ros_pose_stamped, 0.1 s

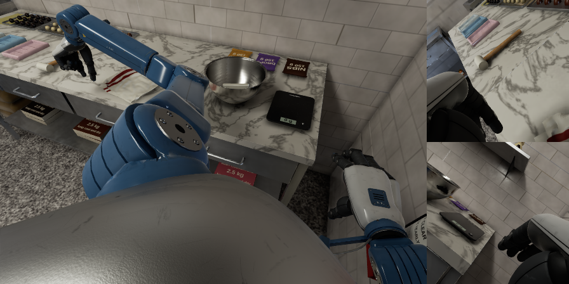R 525 245 58, 33 46 -82, 47 67 57, 136, tips 21 -15 175, 30 149 177, 6 149 178, -18 150 173, -40 147 146. L -95 1086 86, 0 1 -100, 60 -80 -1, 22, tips 21 -36 177, 21 -97 178, 9 -62 105, -14 -57 94, -30 -56 85. Camera 84 79 593, 26 62 -74, 92 -38 0
right_pose: {position: {x: 0.5248, y: 0.2446, z: 0.0583}, orientation: {x: 0.289, y: 0.910, z: 0.282, w: 0.093}}
right_gripper: {position: 0.1363}
right_thumb: {thumb_x: 0.0213, thumb_y: -0.0155, thumb_z: 0.1753}
right_index: {index_x: 0.0299, index_y: 0.1485, index_z: 0.1770}
right_middle: {middle_x: 0.0057, middle_y: 0.1491, middle_z: 0.1779}
right_ring: {ring_x: -0.0178, ring_y: 0.1498, ring_z: 0.1727}
right_little: {little_x: -0.0398, little_y: 0.1471, little_z: 0.1458}
left_pose: {position: {x: -0.0950, y: 1.0863, z: 0.0865}, orientation: {x: -0.949, y: -0.314, z: 0.000, w: 0.005}}
left_gripper: {position: 0.0223}
left_thumb: {thumb_x: 0.0212, thumb_y: -0.0358, thumb_z: 0.1767}
left_index: {index_x: 0.0214, index_y: -0.0971, index_z: 0.1784}
left_middle: {middle_x: 0.0091, middle_y: -0.0617, middle_z: 0.1052}
left_ring: {ring_x: -0.0138, ring_y: -0.0570, ring_z: 0.0942}
left_little: {little_x: -0.0305, little_y: -0.0556, little_z: 0.0847}

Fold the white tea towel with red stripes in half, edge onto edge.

right_pose: {position: {x: 0.5245, y: 0.2445, z: 0.0586}, orientation: {x: 0.289, y: 0.910, z: 0.282, w: 0.093}}
right_thumb: {thumb_x: 0.0212, thumb_y: -0.0154, thumb_z: 0.1753}
right_index: {index_x: 0.0299, index_y: 0.1484, index_z: 0.1770}
right_middle: {middle_x: 0.0056, middle_y: 0.1490, middle_z: 0.1779}
right_ring: {ring_x: -0.0178, ring_y: 0.1497, ring_z: 0.1727}
right_little: {little_x: -0.0398, little_y: 0.1470, little_z: 0.1459}
left_pose: {position: {x: -0.0908, y: 1.0842, z: 0.0847}, orientation: {x: -0.949, y: -0.316, z: 0.000, w: 0.003}}
left_gripper: {position: 0.0221}
left_thumb: {thumb_x: 0.0211, thumb_y: -0.0357, thumb_z: 0.1766}
left_index: {index_x: 0.0210, index_y: -0.0969, index_z: 0.1784}
left_middle: {middle_x: 0.0082, middle_y: -0.0617, middle_z: 0.1055}
left_ring: {ring_x: -0.0138, ring_y: -0.0571, ring_z: 0.0943}
left_little: {little_x: -0.0298, little_y: -0.0556, little_z: 0.0845}
